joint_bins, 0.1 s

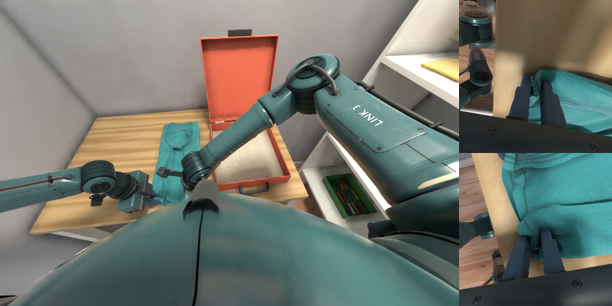R joints 90 -1 -123 102 -110 43 24, 324 105 18, 7 30 -95, 100 -2 6, 16. L joints 72 67 -107 126 65 -54 -26, 325 221 17, 7 -22 -97, 100 1 7, 14. Torso joints 416. Base. Camera 102 -10 535, 60 -8 -80, -13 -99 0

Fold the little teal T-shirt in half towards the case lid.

128 129 128 129 127 127 128 21 128 127 128 128 126 127 129 16 128 128 128 128
